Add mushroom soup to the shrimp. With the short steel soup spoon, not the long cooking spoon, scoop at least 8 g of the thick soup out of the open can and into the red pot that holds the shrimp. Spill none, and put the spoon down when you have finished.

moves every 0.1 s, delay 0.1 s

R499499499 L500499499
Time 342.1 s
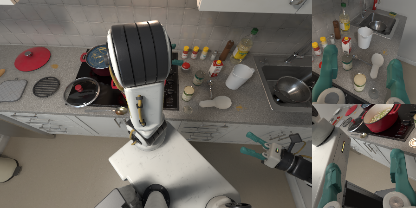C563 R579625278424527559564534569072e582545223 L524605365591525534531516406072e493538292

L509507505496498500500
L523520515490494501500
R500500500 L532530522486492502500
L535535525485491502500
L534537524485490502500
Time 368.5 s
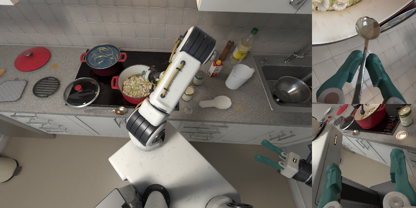C563 R591627271429532563571533563072e584546221 L483665390448550569423438487005e527566329

hold
hold
hold
hold
hold
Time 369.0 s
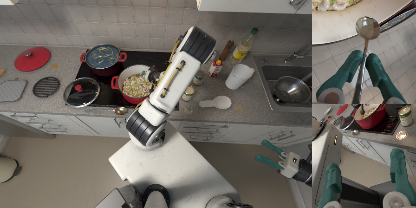C563 R591627271429532563571533563072e584546221 L483665390448550569423438487005e527566329

hold
hold
hold
hold
hold
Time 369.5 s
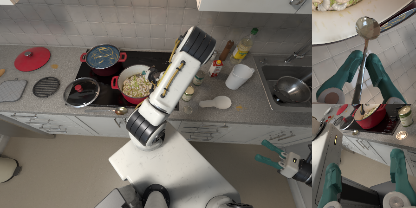C563 R591627271429532563571533563072e584546221 L483665390448550569423438487005e527566329

hold
hold
hold
hold
hold
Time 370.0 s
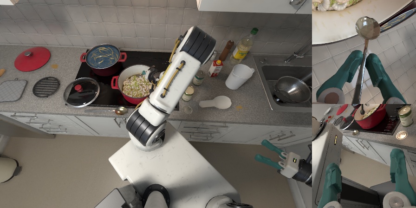C563 R591627271429532563571533563072e584546221 L483665390448550569423438487005e527566329

hold
hold
hold
hold
hold
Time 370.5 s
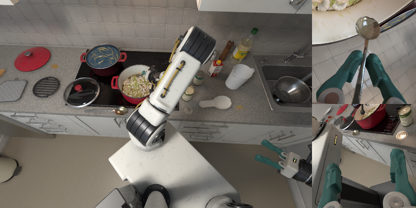C563 R591627271429532563571533563072e584546221 L483665390448550569423438487005e527566329

hold
hold
hold
hold
hold
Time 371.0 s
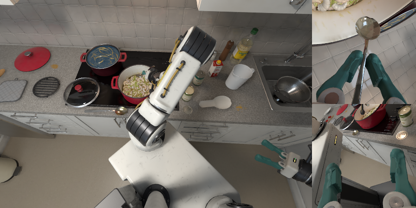C563 R591627271429532563571533563072e584546221 L483665390448550569423438487005e527566329

hold
hold
hold
hold
hold
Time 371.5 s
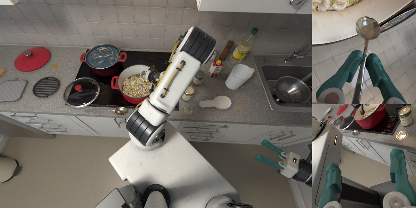C563 R591627271429532563571533563072e584546221 L483665390448550569423438487005e527566329

hold
hold
hold
hold
hold
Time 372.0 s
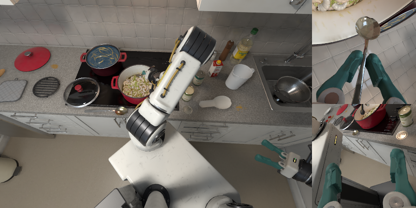C563 R591627271429532563571533563072e584546221 L483665390448550569423438487005e527566329

hold
hold
hold
hold
hold
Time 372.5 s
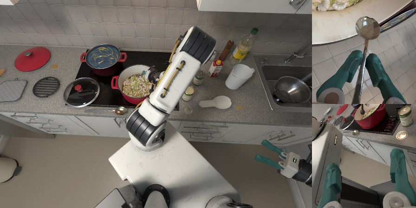C563 R591627271429532563571533563072e584546221 L483665390448550569423438487005e527566329

hold
hold
hold
hold
hold
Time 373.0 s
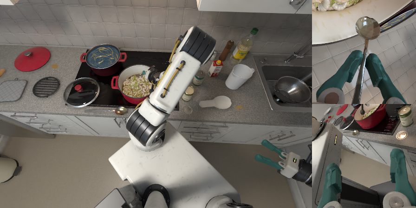C563 R591627271429532563571533563072e584546221 L483665390448550569423438487005e527566329

hold
hold
hold
hold
hold
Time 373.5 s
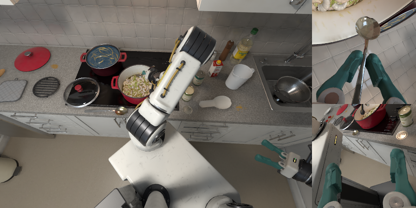C563 R591627271429532563571533563072e584546221 L483665390448550569423438487005e527566329

hold
hold
hold
hold
hold
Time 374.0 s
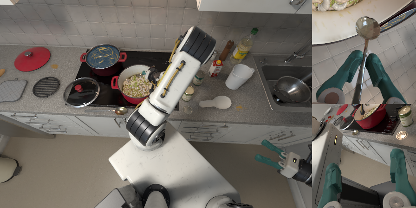C563 R591627271429532563571533563072e584546221 L483665390448550569423438487005e527566329

hold
hold
hold
hold
hold
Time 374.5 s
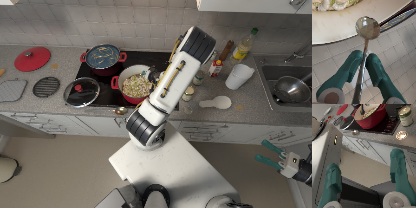C563 R591627271429532563571533563072e584546221 L483665390448550569423438487005e527566329

hold
hold
hold
hold
hold
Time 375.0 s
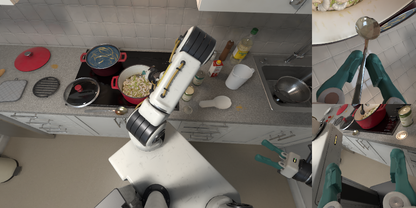C563 R591627271429532563571533563072e584546221 L483665390448550569423438487005e527566329

hold
hold
Le516507493
L499499499500500499500e529515486
Le534520482
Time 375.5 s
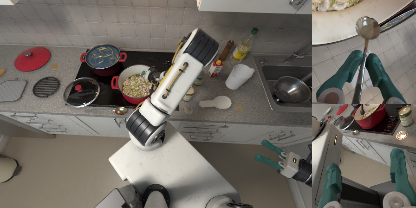C563 R591627271429532563571533563072e584546221 L483665390449550569422438487005e529567328

Le532523481
Le530525481
Le527526481
L499499499495506509500e526528480
L499499499484516523500e523530480
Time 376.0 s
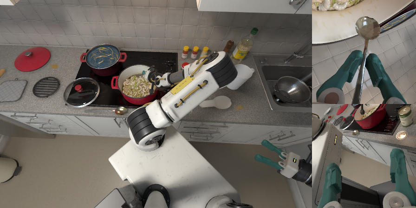C563 R591627271429532563571533563072e584546221 L483665390449551569422438488005e544578319

L499499500475524534500
L499499500472527537500
L499499500472527538500
L499499499473526537500
L499499499473526537500
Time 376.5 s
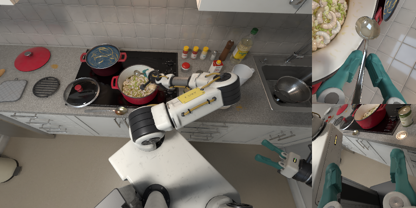C563 R591627271429532563571533563072e584546221 L483665390448550569480414547005e553591311

L498500499473527537500
L499500499473527537500
L499499499472526537500
L499499499472526537500
L499499499473526536500
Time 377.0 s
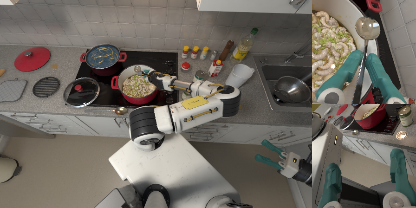C563 R591627271429532563571533563072e584546221 L482664390448550569558461571005e556600305

L511500499479523528500
L533500498489516514500
L550501498496511504500
L556502497498509500500
L555503497498508499500
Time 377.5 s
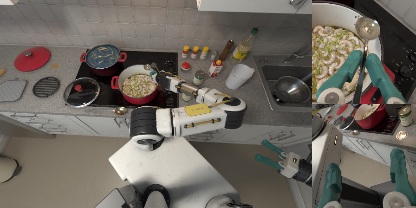C563 R591627271429532563571533563072e584546221 L497665389454551573585502552005e559602296

L554504497498508498500
L555503497498509498500
L555501496498509499500
L556500495498509499500
L558501495498509499500
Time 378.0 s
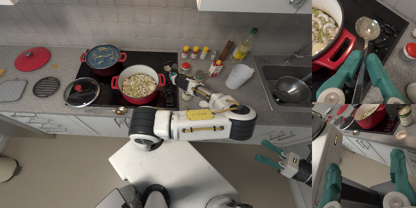C563 R591627271429532563571533563072e584546221 L526666387467554577592502538005e558595285

L558501496498509499500
L556500497498509499500
L555501497498509499500
L554503497499509499500
L555504496498509499500
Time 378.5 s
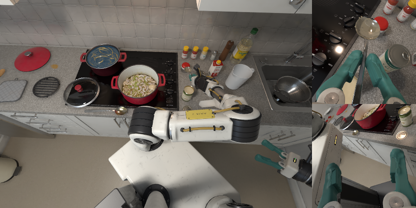C563 R591627271429532563571533563072e584546221 L557667385480557579597502523005e557590282

L556503495498509499500
L555502494498509499500
L553502494498509499500e501505508
L547507497498509498500e502510511
L538514502499508498500e503518514
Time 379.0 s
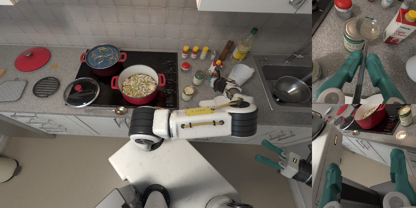C563 R591627271429532563571533563072e583546221 L586669382492560580600502508005e557591286

L529523507499507499500e503526517
L520531511499506499500
L511539513499505499500
L502545515499505499500
L497546515499504499500
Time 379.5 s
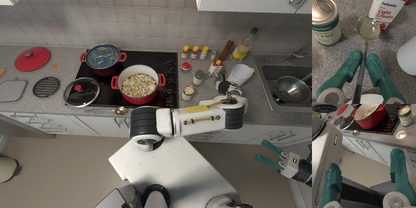C563 R591627271429532563571533563072e583546221 L598684387501562579600501498005e558604295

L497543514499503499500
L498536510
L497528504500502499500
L497521501
L497518500
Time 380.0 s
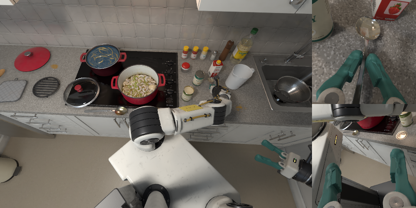C563 R591627271429532563571533563072e583546220 L598703392505562578600500493005e554622305

L497513500499500500524
L498506500
hold
L498500500
hold
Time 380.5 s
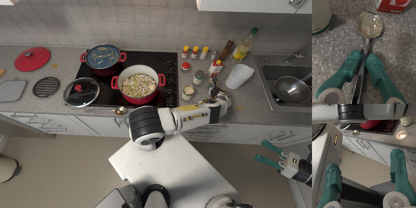C563 R591627271429532563571533563072e584546221 L598708392505563578600500493014e552628307

hold
hold
hold
hold
hold
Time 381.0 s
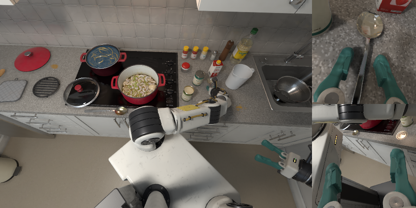C563 R591627271429532563571533563072e583546221 L598708392505563578600500493030e552628307

hold
L498499500
hold
hold
hold
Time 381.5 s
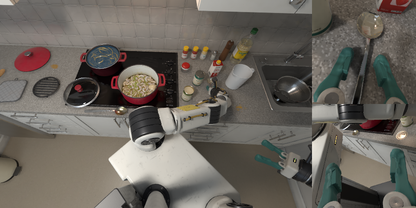C563 R591627271429532563571533563072e583546221 L598708392505563578600500493030e552628307

hold
hold
L499499500
hold
hold
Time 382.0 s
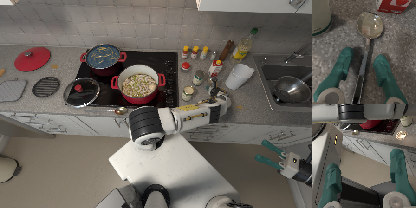C563 R591627271429532563571533563072e583546221 L598708392505563578600500493030e551628308

hold
hold
hold
hold
hold
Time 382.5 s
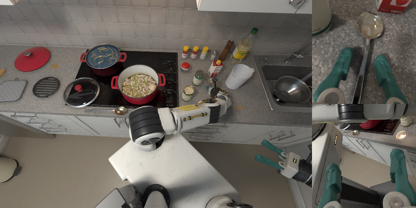C563 R591627271429532563571533563072e583546221 L598708392505563578600500493030e551628308

hold
hold
hold
hold
hold
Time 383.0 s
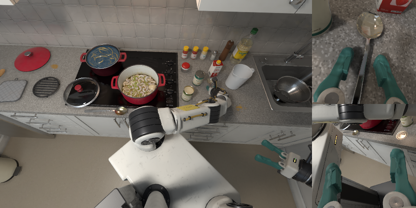C563 R591627271429532563571533563072e583546221 L598708392505563578600500493030e552628308

hold
hold
hold
hold
hold
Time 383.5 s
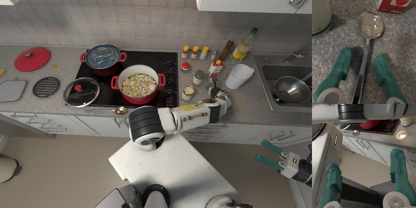C563 R591627271429532563571533563072e583546221 L598708392505563578600500493030e552628308

hold
hold
hold
hold
hold
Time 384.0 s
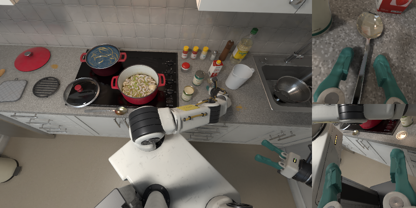C563 R591627271429532563571533563072e583546221 L598708392505563578600500493030e552628308

hold
hold
hold
hold
hold
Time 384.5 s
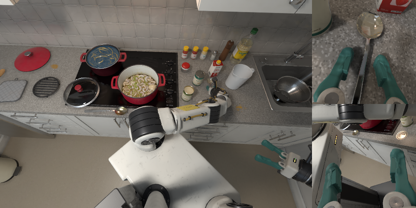C563 R591627271429532563571533563072e583546221 L598708392505563578600500493030e552628308

hold
hold
hold
hold
hold
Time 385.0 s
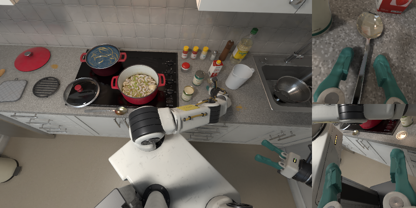C563 R591627271429532563571533563072e583546221 L598708392505563578600500493030e552628308

hold
hold
hold
hold
hold
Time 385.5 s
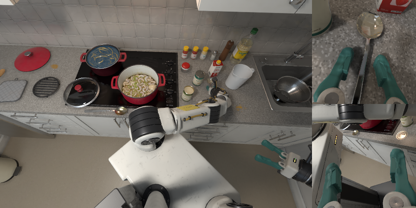C563 R591627271429532563571533563072e583546221 L598708392505563578600500493030e552628308

hold
hold
hold
hold
hold
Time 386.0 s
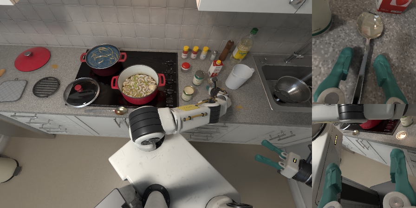C563 R591627271429532563571533563072e583546221 L598708392505563578600500493030e552628308

hold
hold
hold
hold
hold
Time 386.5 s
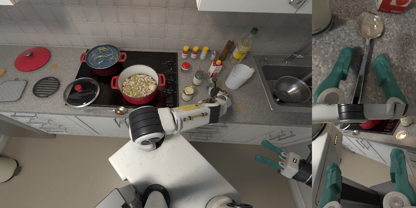C563 R591627271429532563571533563072e583546221 L598708392505563578600500493030e552628308

hold
L498481496
L497465492500500500506
L494457486
L487459483501500500512
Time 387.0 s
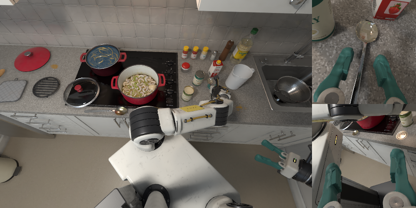C563 R591627271429532563570533563072e583546220 L597699390505563578600500493030e555620303

L479462478
L472465474501499501512
L468466471501499501500
L468466471501499500510
L468465471501499500500
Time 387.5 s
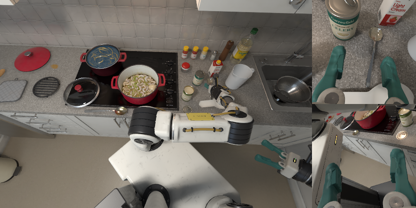C563 R591627271429532563570533563072e584546221 L585680378506562578600500493056e559601283

L467465470501499501510
L466465470502500501500
L468467472
L478478482
hold
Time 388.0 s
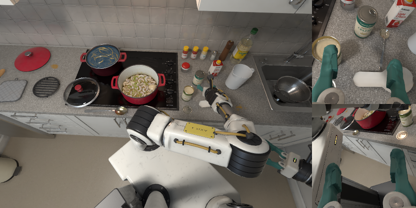C563 R591627271429532563570533563072e584546221 L570663363506560580600500492072e552586263

hold
L499500501500499500500
hold
hold
hold
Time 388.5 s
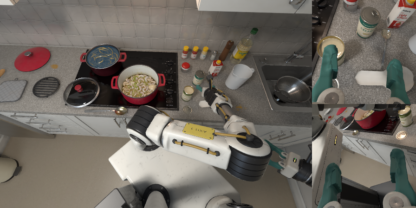C563 R591627271429532563570533563072e584546221 L569663362505560580600500493072e550584260

hold
hold
hold
hold
hold
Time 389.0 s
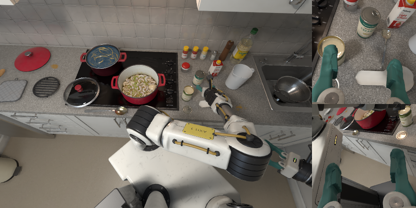C563 R591627271429532563571533563072e584546221 L569662362505560580600500493072e550584261

hold
hold
hold
hold
hold
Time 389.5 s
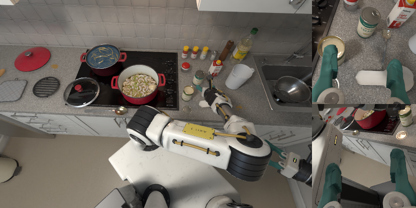C563 R591627271429532563571533563072e584546221 L569662362505560580600500493072e550584261

hold
hold
hold
hold
hold
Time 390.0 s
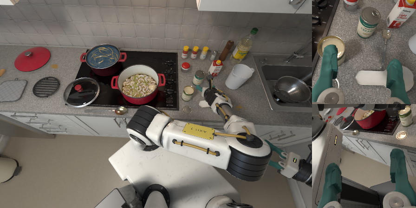C563 R591627271429532563571533563072e584546221 L569662362505560580600500493072e550584261

hold
hold
hold
hold
hold
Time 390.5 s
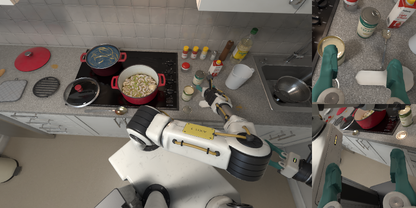C563 R591627271429532563571533563072e584546221 L569662362505560580600500493072e550584261

done
